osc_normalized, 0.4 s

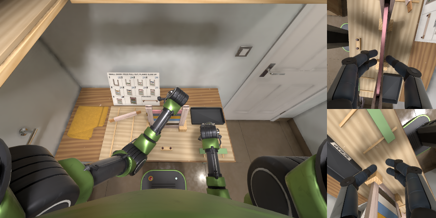R 380 -262 187, 0 0 -100, -86 51 0, 20, tips 0 -19 145, 12 18 147, -12 18 146. L 512 -25 301, -7 21 -98, 100 0 -7, 18, tips 0 18 146, 12 -17 147, -12 -17 147. Base. Head 0 60. Camera 99 -1 1042, 49 0 -87, 0 -100 0

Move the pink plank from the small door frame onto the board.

[0.000, 0.000, 0.000, 0.000, 0.000, 0.000, 0.68, 0.000, 0.000, 0.000, 0.000, 0.000, 0.000, 0.000, 0.000, 0.000, 0.002, -0.004, -0.013, 0.000, 0.000, 0.000, 0.99, 0.000, -0.051, -0.018, 0.000, 0.041, -0.012, 0.000, 0.042, -0.012, 0.000, 0.000, 0.000, 0.000, 0.000]
